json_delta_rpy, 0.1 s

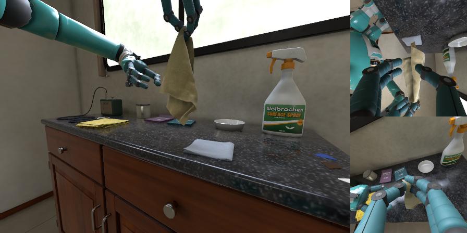R 495 230 1107, 78 13 -61, -4 -97 -25, 0, tips 0 -4 143, 12 0 145, -12 2 147. L 490 348 988, -16 -83 -54, 98 -20 1, 27, tips 0 22 145, 12 -21 146, -12 -22 146. Head 33 8. Camera 169 51 941, 83 54 -14, 55 -84 0

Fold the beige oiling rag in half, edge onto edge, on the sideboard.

{"left": {"position": {"x": -7.4, "y": -5.5, "z": 0.2}, "rotation": {"roll": -0.7, "pitch": 0.3, "yaw": 2.4}, "grip": 0.19, "thumb": {"thumb_x": 0.0, "thumb_y": 8.5, "thumb_z": 3.0}, "index": {"index_x": 0.0, "index_y": -7.6, "index_z": 2.0}, "middle": {"middle_x": 0.0, "middle_y": -6.6, "middle_z": 2.2}}}
